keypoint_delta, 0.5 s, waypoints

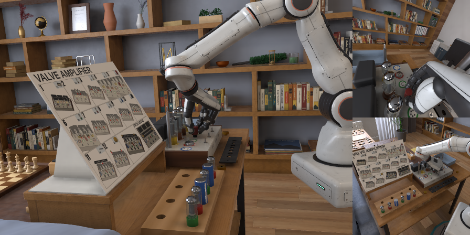R 56 304 1285, -19 94 28, 84 0 55, 15, tips 18 45 176, 34 82 178, 9 81 178, -14 58 81, -31 59 73. Base. Camera 1178, -1 20 98, 100 6 0

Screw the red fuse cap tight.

R499502502495499497503499502t500497500i500503500m500503500r500500500l500500501 B500500500
